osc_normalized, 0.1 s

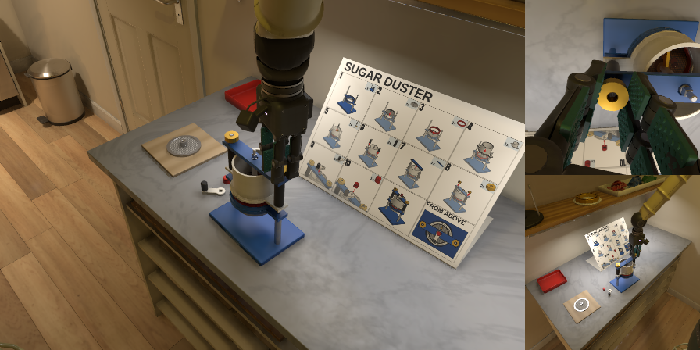R 495 -496 218, 0 -1 -100, 71 70 0, 24. Base. Camera -47 -655 680, 72 25 -65, 33 -94 0

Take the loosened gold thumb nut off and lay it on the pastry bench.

[0.000, 0.000, 0.000, 0.002, 0.001, 0.310, 0.74, 0.000, 0.000, 0.000]
